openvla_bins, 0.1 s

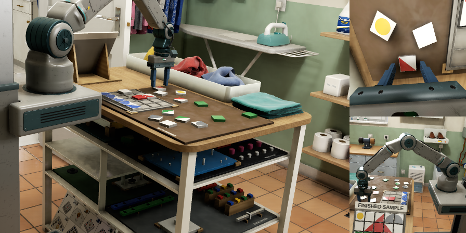R -64 -140 2052, -8 95 30, -77 13 -63, 57. Base. Camera 523, 8 -95 -30

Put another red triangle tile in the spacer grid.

128 129 128 128 128 128 132 128 128 128
